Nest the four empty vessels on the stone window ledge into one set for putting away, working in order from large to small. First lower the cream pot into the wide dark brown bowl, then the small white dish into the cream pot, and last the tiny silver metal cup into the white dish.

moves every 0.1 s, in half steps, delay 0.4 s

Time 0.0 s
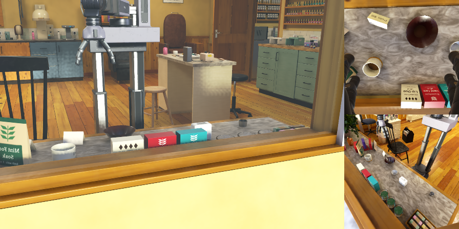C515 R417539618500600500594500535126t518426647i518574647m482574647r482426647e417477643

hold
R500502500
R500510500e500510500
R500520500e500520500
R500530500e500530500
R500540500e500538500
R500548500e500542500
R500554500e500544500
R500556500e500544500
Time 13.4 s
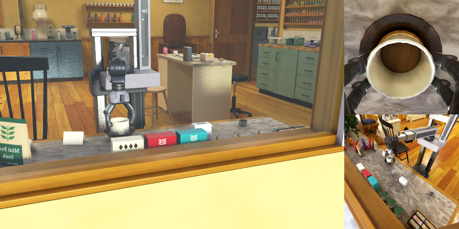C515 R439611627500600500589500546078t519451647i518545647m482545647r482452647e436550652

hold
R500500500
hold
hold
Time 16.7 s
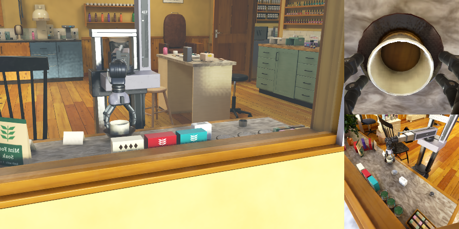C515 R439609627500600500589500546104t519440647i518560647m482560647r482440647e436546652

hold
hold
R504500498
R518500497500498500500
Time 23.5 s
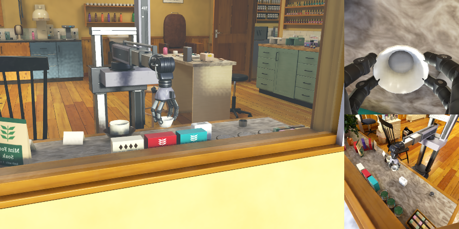C515 R491602624500600500571500570061t519460646i518537646m482538646r482459647e482539647

hold
hold
hold
R494500500
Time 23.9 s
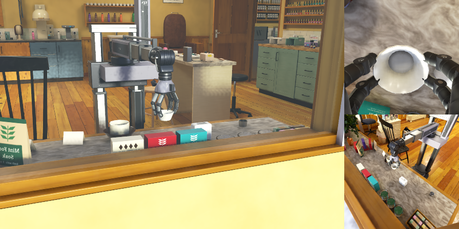C515 R491597624500600500571500570061t519460646i518537646m482538646r482459647e482535647

R476498497500504500500
R450498496500508500500
R426500497500512500500
R404500500500516500500
R388500504500518500500
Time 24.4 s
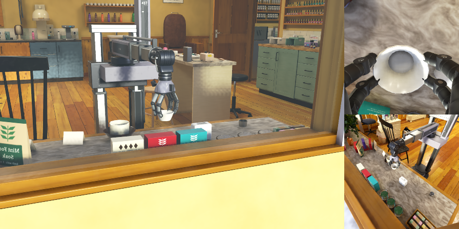C515 R490597624500600500571500570061t519460646i518537646m482538646r482459647e480535647

R380500507500518500500
R381500511500518500500
R389500514500518502500
R403500514500516502500
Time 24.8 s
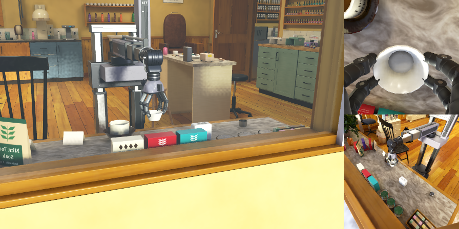C515 R473597624500600500578500562061t519460646i518537646m482538646r482459647e462535648

R423500515500512502500
R450500512500508500500
R476500505500504500500
R492502502500502502500
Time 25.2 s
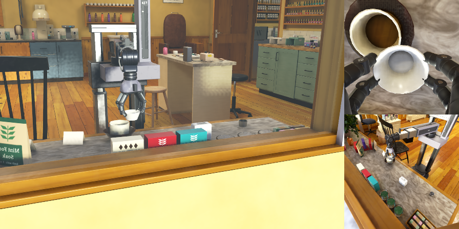C515 R448597626500600500586500551061t519460646i518537646m482538646r482459647e442535651

hold
R502500500
hold
R500502500
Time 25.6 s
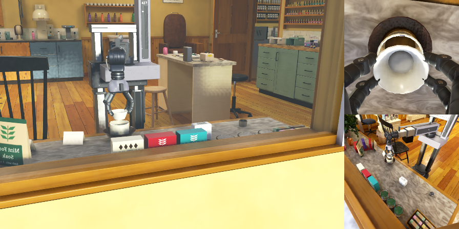C515 R438597628500600500589500547061t519460646i518537646m482538646r482459647e436535653

R500516500e498516500
R500532500e498532500
R500544500e500540500
R500542500e500542500
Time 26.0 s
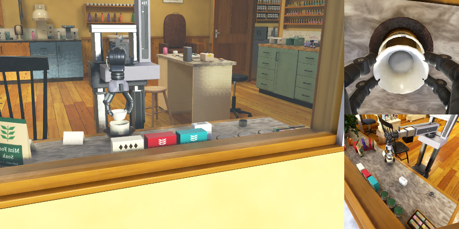C515 R438597628500600500589500546061t519460646i518537646m482538646r482459647e436536653

R500530500e500532500
R500512500e500514500
hold
hold
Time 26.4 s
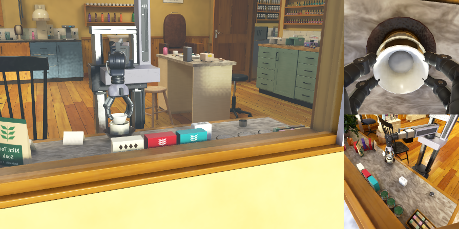C515 R438604628500600500589500546061t519460646i518537646m482538646r482459647e436544653

hold
Ri500486498r500516498
Rt500504499i500493499m500493499r500508499
Rt500499500i500500501m500500501r500500501
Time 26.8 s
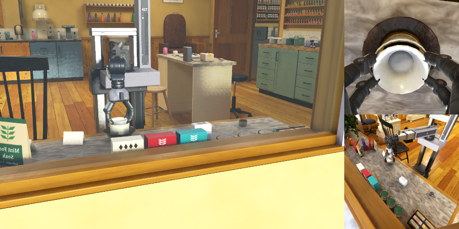C515 R438607628500600500589500546061t519460646i518537646m482538646r482460647e436545653

Ri500501500m500501500r500499500
Rt500499500i500501500m500501500r500499500
Rt500498500i500502500m500502500r500498500
Rt500497500i500503500m500503500r500497500
Rt500494501i500509500m500508500r500494500
Rm500506500
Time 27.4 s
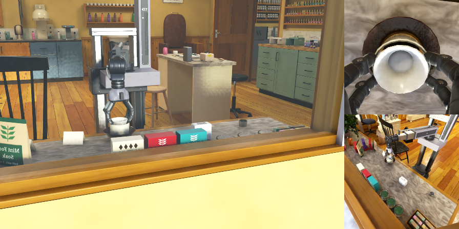C515 R438607628500600500589500546064t519458646i518539647m482540647r482458647e436545653

Rt500498501i500505500r500498500
hold
Rt499501500r500501500
hold
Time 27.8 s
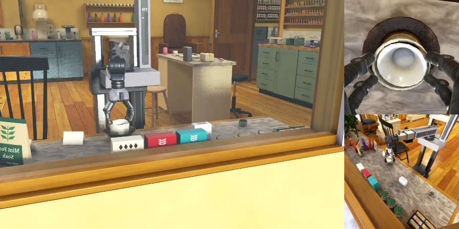C515 R438607628500600500589500546075t519454647i518544647m482545647r482453647e436545653

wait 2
R500490500e500490500
R500476500e500476500
R500466500e500466500
R500472500e500472500
R500486500e500486500
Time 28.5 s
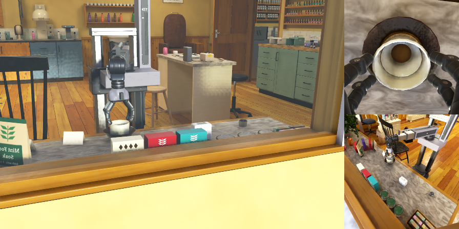C515 R438606628500600500589500546078t518453647i518547647m482547647r482453647e436545653

hold
hold
hold
R504500500
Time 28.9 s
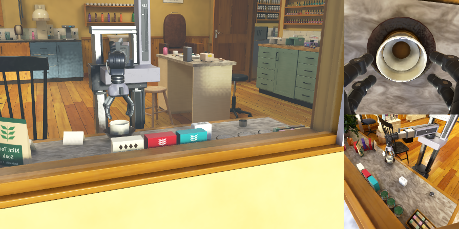C515 R438600628500600500589500546078t518453647i518547647m482547647r482453647e436539653

R510500498500498500500
R520500497500496500500
R532500495500494500500
R544500496500492500500
R554500494500492500500
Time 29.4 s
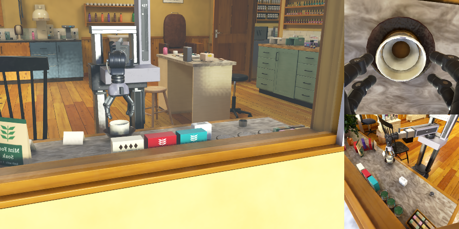C515 R439601628500600500588500547078t518453647i518547647m482547647r482453647e437539653

R564500494500490498500
R574500497500488498500
R584500499500486500500
R596500500500484500500
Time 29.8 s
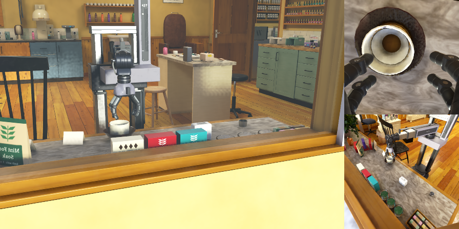C515 R448601627499600500586501552078t518453647i518547647m482547647r482453647e445539651

R602500502500482500500
R612500508500482498500
R618500515500482498500
R623500519500480500500
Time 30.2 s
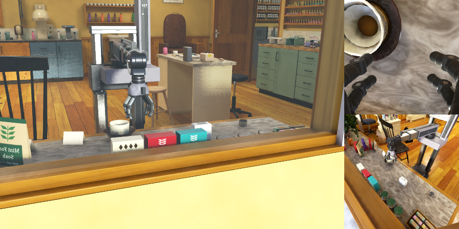C515 R466601627499600500580500560078t518453647i518547647m482547647r482453647e460539651

R627500523500480500500
R633500531500478498500
R635500537500478498500
R634500543500478498500
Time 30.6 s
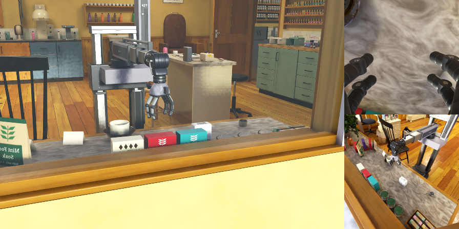C515 R492601630499600500570501571078t518453647i518547647m482547647r482453647e482539652

R636500551500478498500
R632500557500478500500
R628500561500478500500
R622500563502480498500
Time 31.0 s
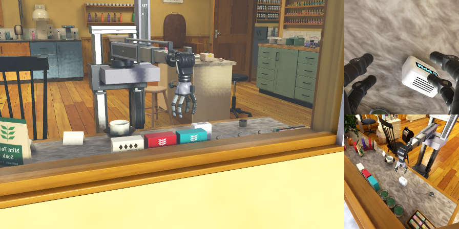C515 R521601638500600500558500582078t518453647i518547647m482547647r482453647e508539659

R619500569502480498500
R613500572500480498500
R605500574500482498500
R595500572500484500500
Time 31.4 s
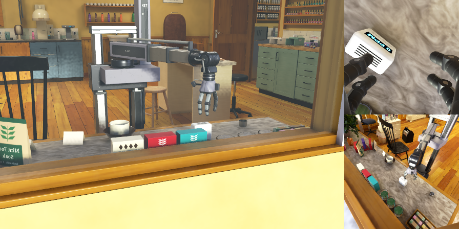C515 R549601651499600500544500590078t518453647i518547647m482547647r482453647e533539670

R587500569500484500500
R579500567502484498500
R570500563502486498500
R560500556500488500500
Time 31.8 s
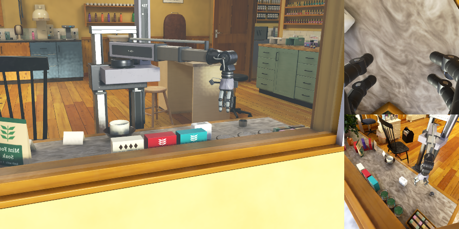C515 R572601667499600499531501595078t518453647i518547647m482547647r482453647e553539684

R550500550500490500500
R540500544500492498500
R531500533500494498500
R523500525502496500500
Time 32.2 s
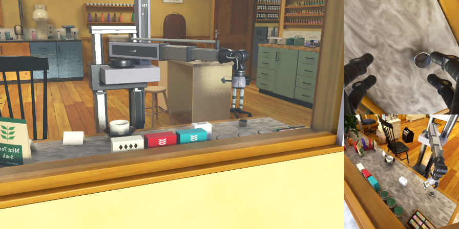C515 R588601681500600500520501598078t518453647i518547647m482547647r482453647e567539695

R514500513502498500500
R506500504500498500500
R502500502
hold
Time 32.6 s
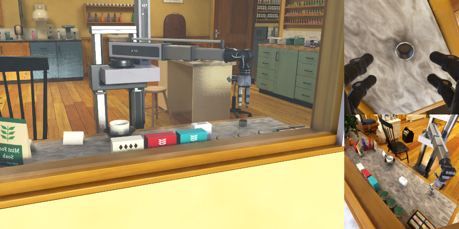C515 R595601689500600500516500599078t518453647i518547647m482547647r482453647e574539702

hold
hold
R500506500e498506500
R500520500e498520500
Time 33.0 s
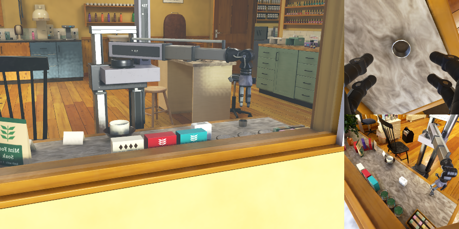C515 R596601690500600500515500599078t518453647i518547647m482547647r482453647e574539703

R500536500e498534500
R500550500e498542500
R500560500e498544500
R500558500e498544500
R500556500e498542500
R500556500e498544500
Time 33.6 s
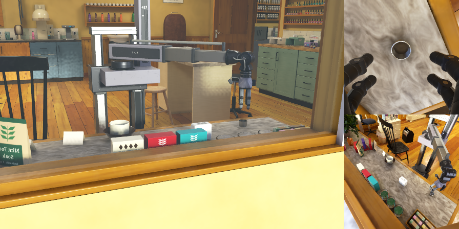C515 R596606690500600500515500599078t518453647i518547647m482547647r482453647e574546703

R500558500e498544500
R500554500e500544500
R500544500e500544500
R500526500e500526500
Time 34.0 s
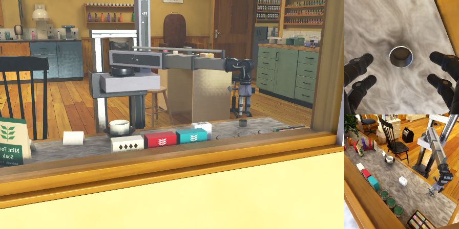C515 R596616690500600500515500599078t518453647i518547647m482547647r482453647e574556702

R500508500
hold
hold
hold
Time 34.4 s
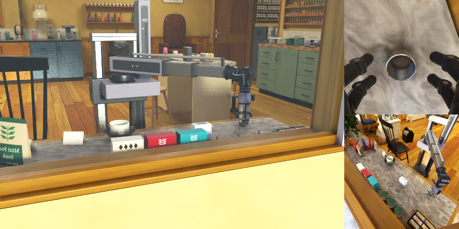C515 R596626690500600500515500599078t518453647i518547647m482547647r482453647e574564702

Rt500502500i500497500m500497500r500503500
Rt500508500i500491500m500492500r500508500
Rt500511500i500488500m500489500r500511500
Rt500510500i500488500m500488500r500512500
Rt500511500i500488500m500488500r500512500
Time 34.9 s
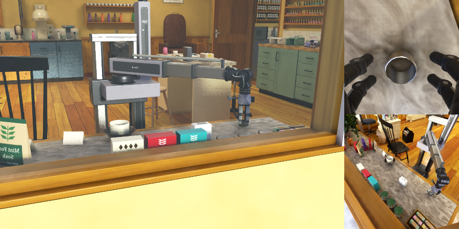C515 R596626690500600500515500599077t518454647i518547647m482547647r482453647e574564702

Rt500512500i500488500m500488500r500512500
Rt500513500i500488500m500487500r500513500
Rt500513500i500487500m500487500r500513500
Rt500503499i500498499m500497499r500503499
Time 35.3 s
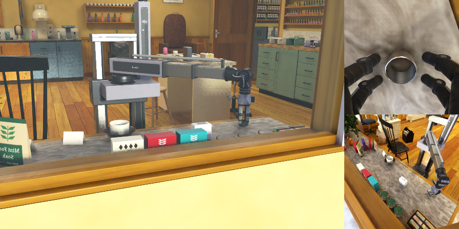C515 R596626690500600500515500599051t518466647i518533647m482534647r482466647e574564702

Rt500505498i500494498m500493498r500506498
Rt500508497i500489496m500488496r500511496
Rt500510497i500487496m500486495r500513496
Rt500509497
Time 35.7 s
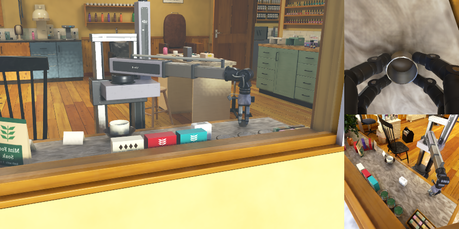C515 R596625690500600500515500599028t518479648i518522647m482523648r482477647e574564702

hold
Rr500510497
Ri500491497r500509497
hold
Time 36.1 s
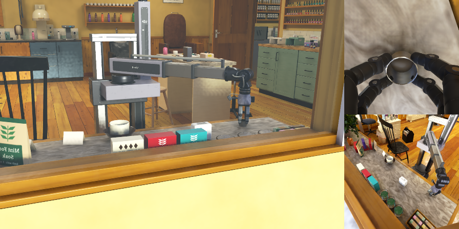C515 R596626690500600500515500599024t519480647i518520646m482521646r482480646e574564702

R500500500
R500492500e498492500
R500478500e500478500
R500462500e500464500
R500448500e500456500
R500442500e500454500
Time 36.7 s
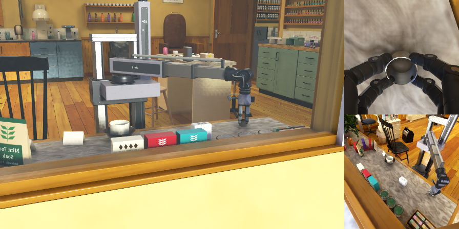C515 R596625690500600500515500599023t519480646i518518645m482521646r482482645e574563702

R500442500e498456500
R500442500e498456500
R500444500e498458500
R500444500e498456500
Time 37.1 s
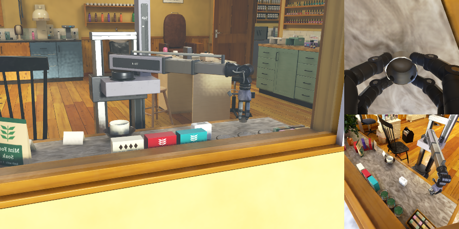C515 R596617690500600500515500599024t519480646i518519646m482521646r482480646e574554702

R500442500e498456500
R500448500e498456500
R500458500e500458500
R500476500i501490497m501489497r501510497
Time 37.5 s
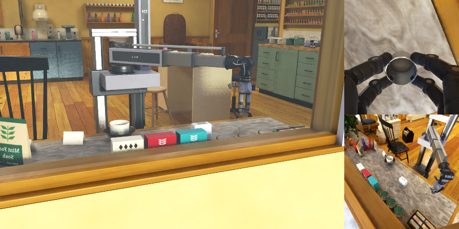C515 R596607690500600500515500599024t519480646i518520646m482520646r482480646e574545702

hold
hold
R500502500
hold
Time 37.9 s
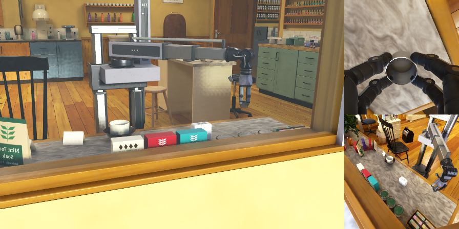C515 R596598690500600500515500599024t519480646i518520646m482520646r482480646e574536702

hold
R498500498i501490497m501489497r501510497
R492500494500502500500i501490497m501489497r501510497
R485500483500504500500i501490497m501489497r501510497
R475500473500506500500i501490497m501489496r501510497
R465500463500506500500i501490497m501489496r501510497
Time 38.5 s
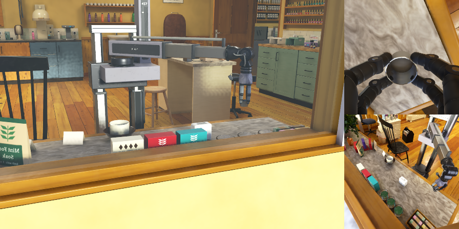C515 R596598690500600500515500599024t519480646i518520646m482521646r482480646e574537702

R456500454500508500500i502490497m502489496r502510497
R448500448500510500500i502490497m502489497r502510497
R438500442500512500500i502490497m502489497r502510497
R428500435500514500500i502490497m502489497r502510497
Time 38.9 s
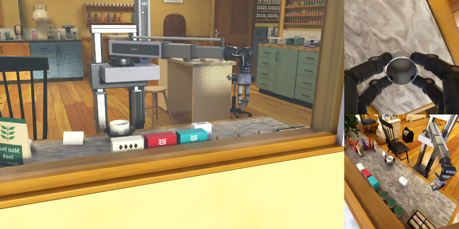C515 R592598685500600500518500598024t519480646i518520646m482520646r482480646e570537698

R417500431500516500500i502490497m502489496r502510497
R411500431500516500500i502490497m502489496r502510497
R403500428498518500500i502490497m502489496r502510497
R393500426498520502500i502490497m502489497r502510497
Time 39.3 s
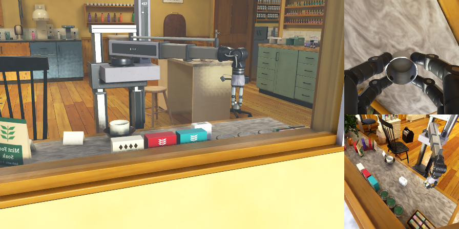C515 R580598673500600500526500597024t519480646i518520646m482521646r482480646e557537686

R385500428500520502500i502490497m502489497r502510497
R379500431500520500500i502490497m502489497r502510497
R374500435500520500500i502490497m502489496r502510497
R370500441500522502500i502490497m502489496r502510497
